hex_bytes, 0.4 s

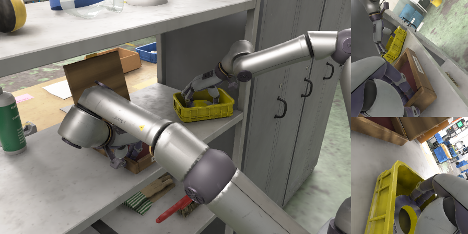R 96 523 1061, 3 96 29, -99 -2 17, 77, tips 17 8 137, 27 100 138, 5 103 138, -16 96 134. L -133 526 730, -12 94 33, -65 17 -74, 7, tips 17 -40 137, 23 -63 138, 5 -64 138, -13 -65 133. Camera 1554, 0 47 88, 100 0 0

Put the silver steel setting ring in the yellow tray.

8248038788008008006757DA66A8648148FA81780089E812800800800800800800800800800FFF800800800800800800800800800800800800
